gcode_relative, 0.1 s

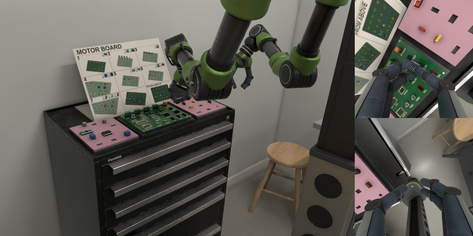R 482 -419 88, 0 0 -100, -54 -84 0, 26, tips 0 -22 145, 12 21 147, -12 21 147. L 571 -99 81, 39 -7 -92, -87 -35 -34, 0, tips 0 10 145, 12 -13 147, -12 -2 144. Base. Camera -286 844 593, 61 -67 -43, -73 -68 3

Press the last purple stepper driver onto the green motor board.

T1 G91 G1 X0.0 Y0.0 Z0.0 A0.0 B0.0 C0.0 S25.7
T2 G91 G1 X8.4 Y12.8 Z-0.6 A2.4 B-1.4 C-8.5 S0.0
